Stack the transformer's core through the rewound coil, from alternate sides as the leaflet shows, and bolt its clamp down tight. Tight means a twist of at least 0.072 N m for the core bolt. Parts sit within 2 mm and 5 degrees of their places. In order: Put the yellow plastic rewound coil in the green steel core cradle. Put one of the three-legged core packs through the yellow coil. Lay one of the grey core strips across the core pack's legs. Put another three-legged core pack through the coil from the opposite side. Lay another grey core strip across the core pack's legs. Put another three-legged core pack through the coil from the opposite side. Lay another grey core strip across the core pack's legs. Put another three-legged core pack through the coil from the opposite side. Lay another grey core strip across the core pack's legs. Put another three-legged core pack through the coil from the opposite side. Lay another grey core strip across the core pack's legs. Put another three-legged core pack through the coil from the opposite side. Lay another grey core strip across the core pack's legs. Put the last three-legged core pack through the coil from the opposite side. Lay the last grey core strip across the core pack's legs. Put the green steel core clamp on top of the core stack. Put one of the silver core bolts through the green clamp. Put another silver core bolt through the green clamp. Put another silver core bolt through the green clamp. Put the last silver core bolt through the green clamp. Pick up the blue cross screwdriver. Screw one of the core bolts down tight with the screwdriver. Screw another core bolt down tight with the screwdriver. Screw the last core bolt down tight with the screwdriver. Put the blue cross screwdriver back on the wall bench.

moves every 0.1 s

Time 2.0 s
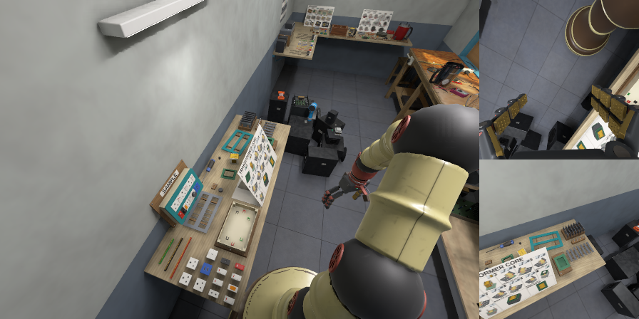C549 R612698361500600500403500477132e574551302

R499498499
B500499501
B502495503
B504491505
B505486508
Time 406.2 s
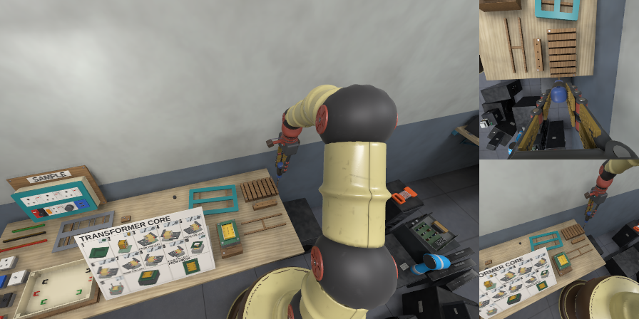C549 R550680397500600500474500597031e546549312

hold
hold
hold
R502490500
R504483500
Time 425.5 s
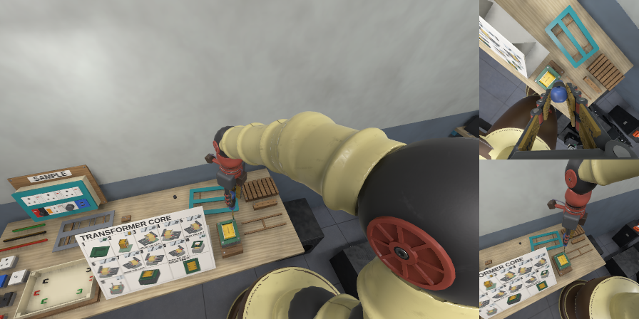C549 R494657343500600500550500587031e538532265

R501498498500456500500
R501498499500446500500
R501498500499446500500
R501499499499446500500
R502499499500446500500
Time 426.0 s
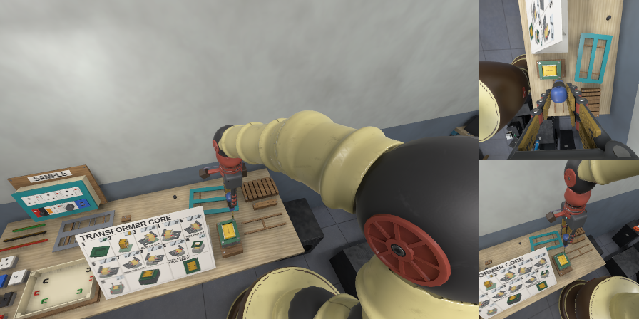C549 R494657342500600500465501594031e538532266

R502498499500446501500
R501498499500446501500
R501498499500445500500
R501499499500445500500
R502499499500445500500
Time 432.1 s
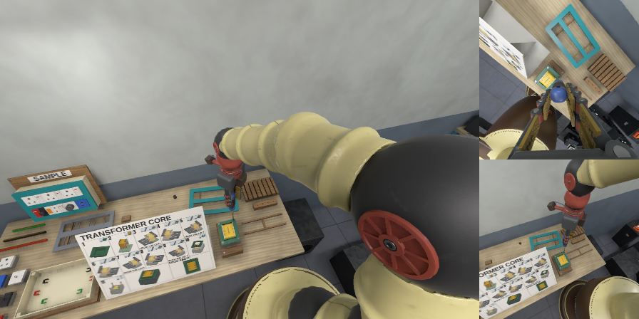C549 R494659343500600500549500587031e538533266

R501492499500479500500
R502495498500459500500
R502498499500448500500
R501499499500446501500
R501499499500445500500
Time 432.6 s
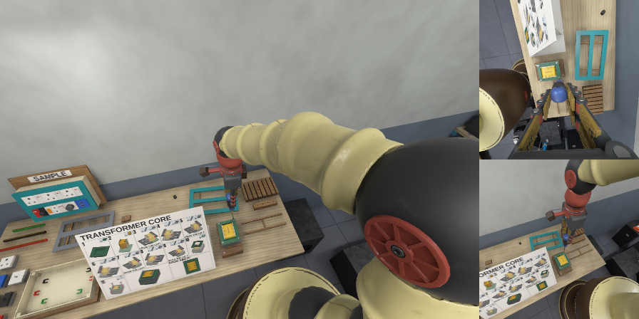C549 R494657343499600500474500597031e538532265

R501498499500445500500
R501498499500446500500
R501498499500446500500
R502499499500446500500
R502498499500445500500
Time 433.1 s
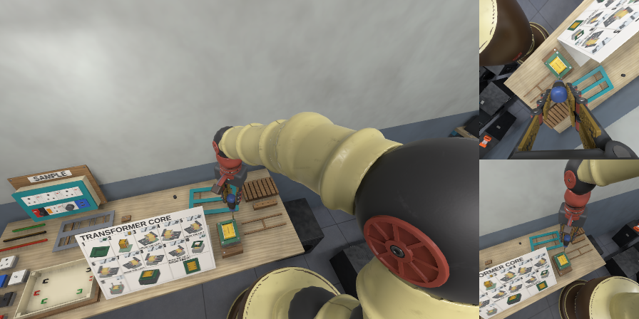C549 R494658342500600500405500533031e538532265

R501498500500445500500
R501498500500445500500
R501498499500446500500
R501498499500446500500
R501498499500446500500
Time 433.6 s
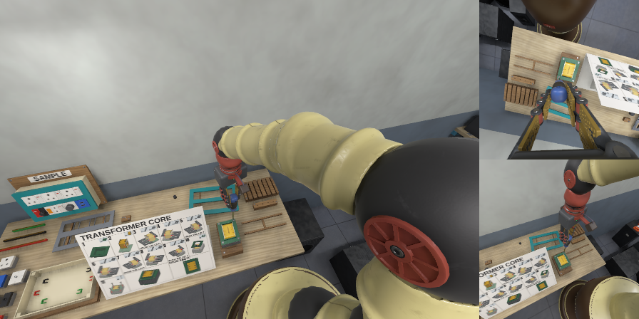C549 R494657342500600500420500439031e538532265

R501499499500445500500
R501499499500445500500
R502498499500446500500
R502498500500446500500
R502498500500445500500
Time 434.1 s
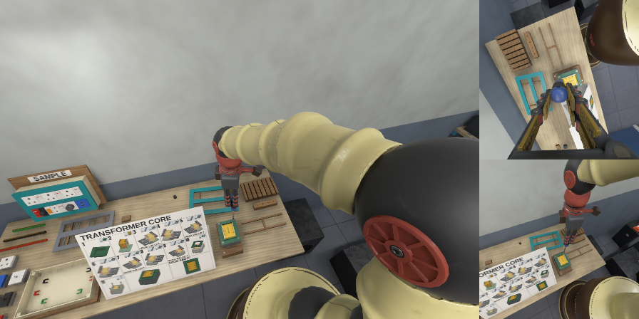C549 R494657342500600500496500400031e538533266

R502499499500445500500
R502498499500446500500
R502498499500446500500
R502498499500449500500
R501501499500467501500
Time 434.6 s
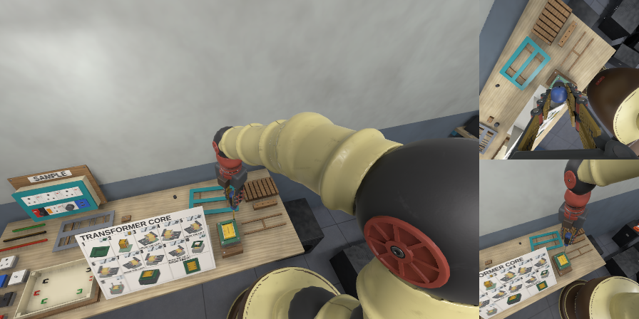C549 R495658343501600500584499446031e538533265

R501504499500487501500
R501505499
R502504499501503500500
R501503499500522500500
R501503499500542500500
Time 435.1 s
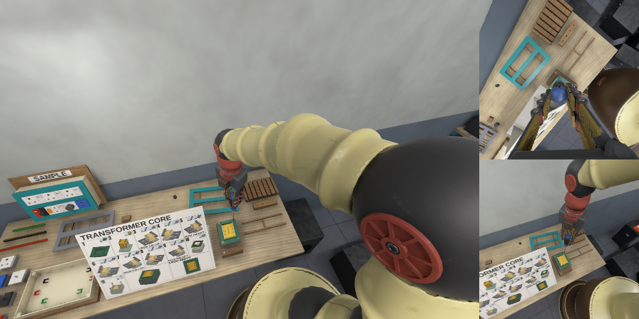C549 R494659343500600500575500434031e538533266

R501503500500553500500
R501503500500555500500
R501503499500556500500
R502503499501556500500
R502503499501555501500
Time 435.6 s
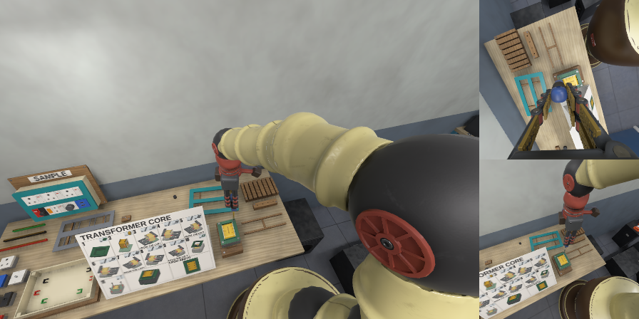C549 R494659343501600500487500401031e537533267

R502503499501555501500
R501503499500556500500
R501503499500556500500
R501503499501555500500
R502502499501555500500
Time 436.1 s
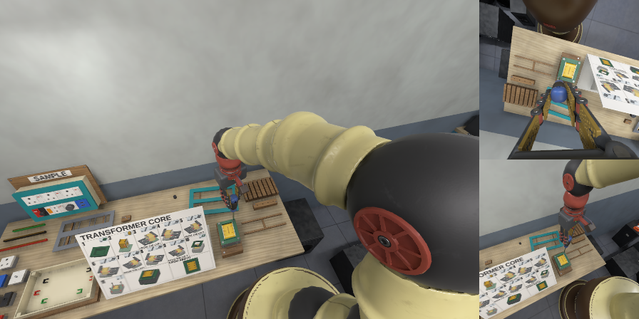C549 R494659343501600499411500455031e537533268

R502502499501556501500
R502502499501556501500
R501502498501555500500
R501502498501555500500
R501502499501556500500
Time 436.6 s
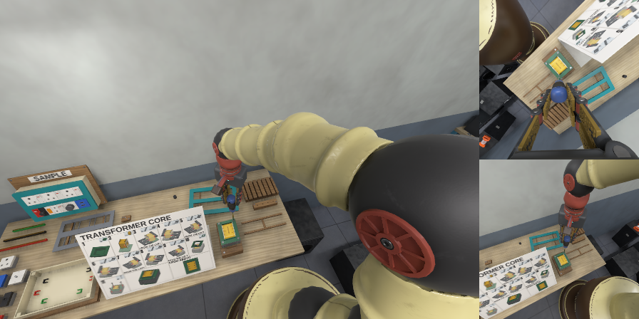C549 R494659343500600500413500549031e537533267

R502502499500556500500
R502502499500556500500
R501502499501555500500
R501502498501555500500
R501502499501555500500
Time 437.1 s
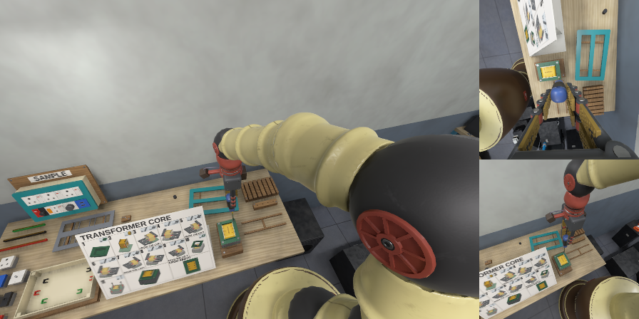C549 R494659343500600500493500600031e537533267

R502502499500556500500
R502502499500552500500
R501502499500534500500
R501502499501514500500
hold
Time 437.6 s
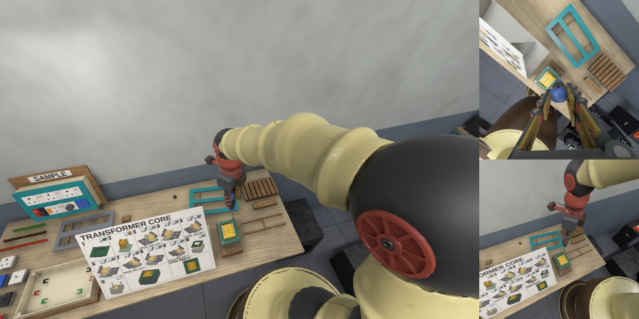C549 R494659343500600500550500587031e537533267

hold
R502497499
R502493499500497500500
R502492499500479500500
R501495499500458500500
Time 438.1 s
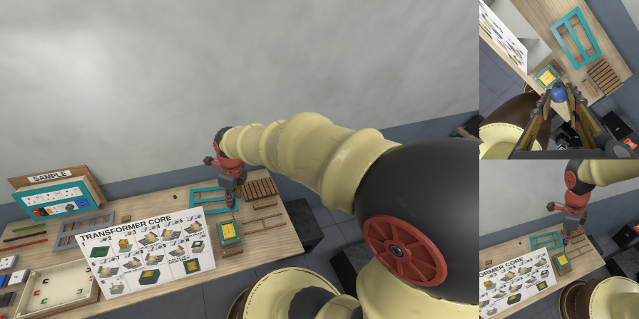C549 R494658343500600500532500595031e538533266

R501497499500447500500
R501498499500446500500
R502498500500446501500
R502498499500446501500
R502498499500446500500
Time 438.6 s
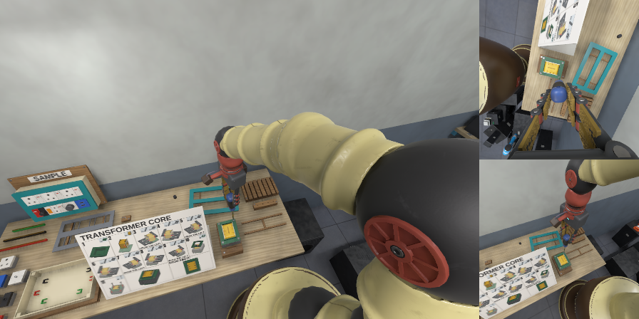C549 R494657343499600500439500580031e538533265

R501498499500445500500
R501499499500445500500
R501498499500446500500
R501498499500446500500
R501498499500445500500
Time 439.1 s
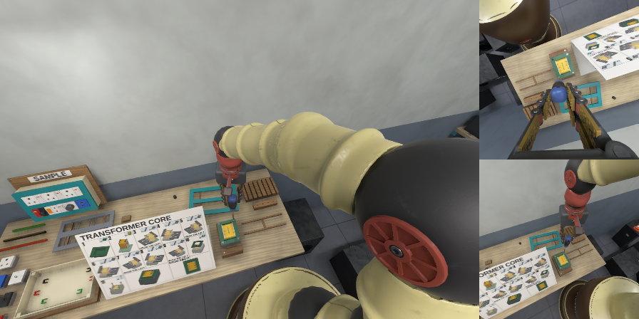C549 R494657342500600499400500494031e538533266

R502499500500445500500
R502499500500446500500
R502499499500446500500
R501499499500445500500
R501498499500445500500
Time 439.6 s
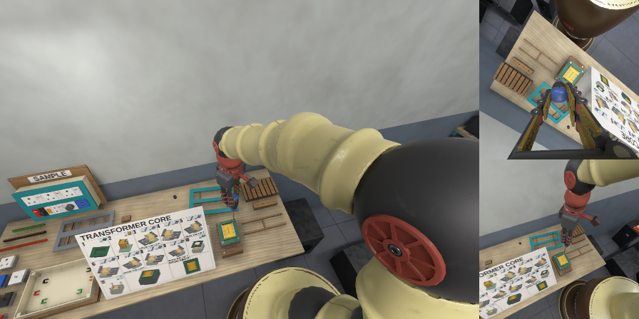C549 R494658342501600500450500413031e538533266

R501498499500446500500
R502498499500446500500
R502499499500446500500
R501499499500445501500
R501498499500445501500
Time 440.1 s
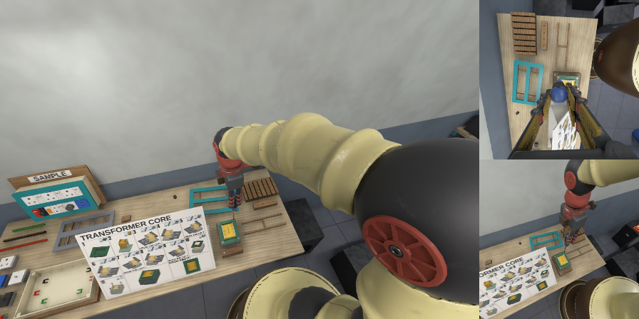C549 R494658342500600500544500410031e538533266

R501498499500446500500
R501498499501449500500
R501501499500467500500
R501503499500487500500
R501505500
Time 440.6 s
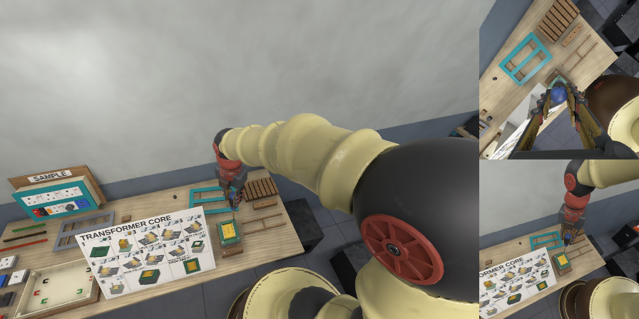C549 R494659343500600500587500450031e538533266

R501504500500504500500
R501502499500522500500
R502502499500542500500
R502502499500552501500
R502502499500555501500
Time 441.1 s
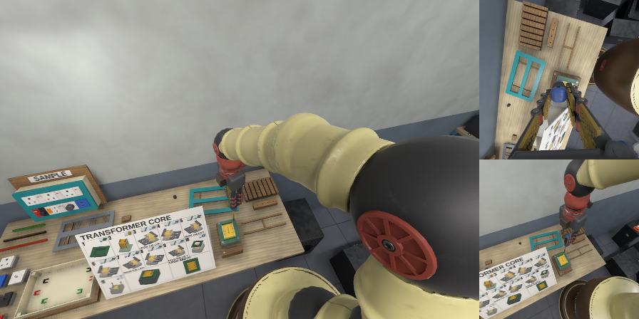C549 R494659343500600500545500411031e537533267

R501502498500556500500
R500502499500556500500
R501502499500555500500
R502502499500555501500
R502502499501556501500
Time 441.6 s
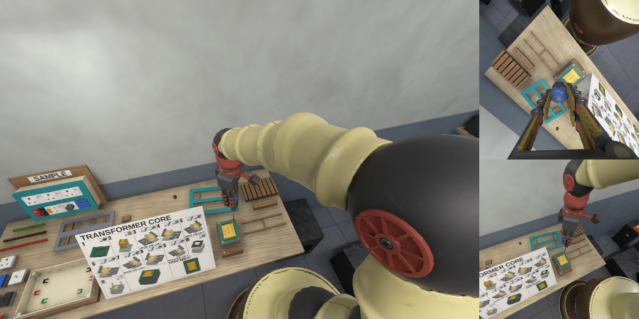C549 R494659343501600499451500413031e537533267

R501502499501556500500
R501502499500555500500
R502502499500555500500
R502502499501556501500
R502502498501556500500
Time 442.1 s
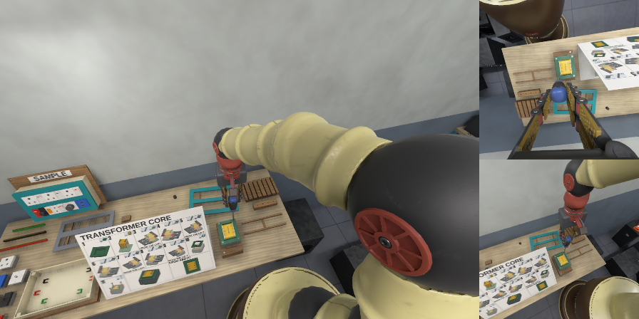C549 R494659343500600499400500493031e537533267

R502502498501555500500
R501502499500555500500
R501502499500556500500
R501502499500556500500
R502502498501555500500
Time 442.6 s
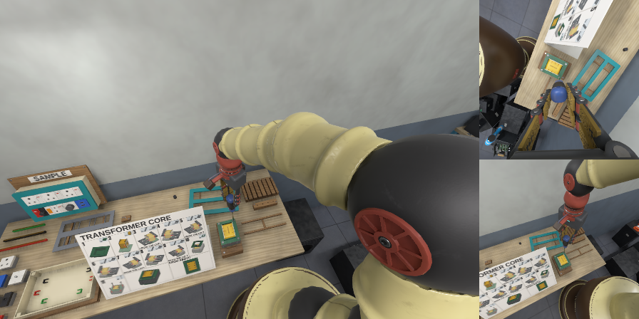C549 R494659343500600499439501579031e537533267

R502502498501555500500
R502502499501556500500
R502502499500556500500
R501502499500555500500
R501502499500552500500
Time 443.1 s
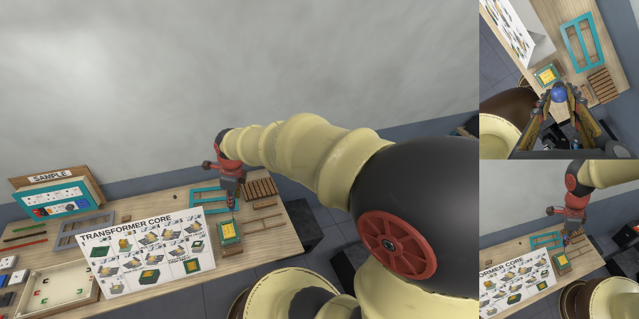C549 R494659343500600500531500595031e537533267

R501502499500534500500
R501502499500514500500
hold
hold
R502497498
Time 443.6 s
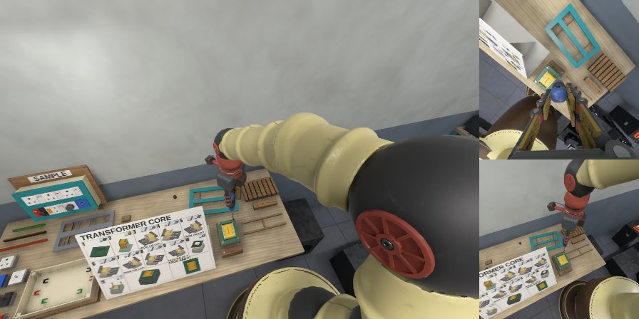C549 R494659343500600500550500587031e537533267

R502493498500497500500
R502492499500479500500
R501495499500458500500
R501498499500447500500
R501498499500446500500
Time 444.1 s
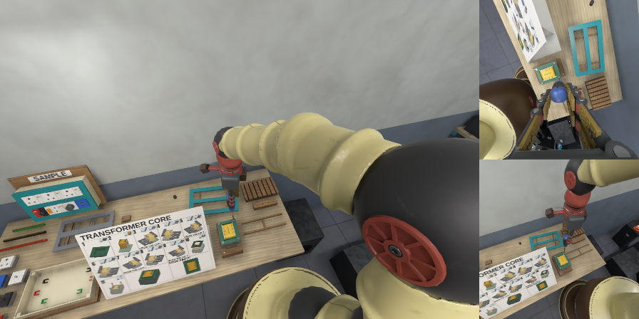C549 R494658343500600500493500600031e538533266

R502498499500446501500
R502498499500446501500
R502499499500446500500
R501499500500445500500
R501499500500445500500
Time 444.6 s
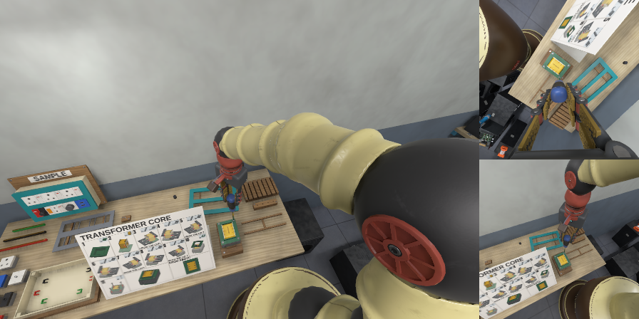C549 R494658343500600500413500550031e538533266

R501498500500446500500
R501498499500446500500
R502498499500445500500
R502498499500445500500
R502498499500446500500
